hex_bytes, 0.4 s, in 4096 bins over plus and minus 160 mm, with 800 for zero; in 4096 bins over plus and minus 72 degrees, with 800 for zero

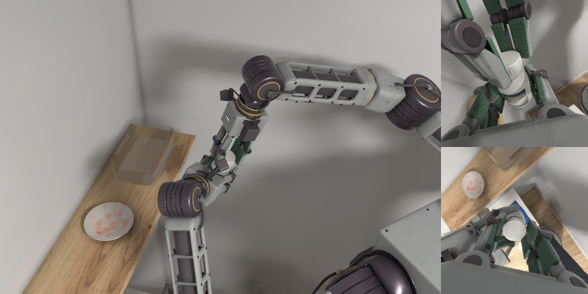R 13 831 898, -31 95 5, 89 27 36, 41. L -6 888 900, 34 46 82, 82 28 -50, 50. Camera 1054, 0 67 74, 100 0 0

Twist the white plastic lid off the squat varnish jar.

7FA8057EF7EF805411B79800800800800800800A40
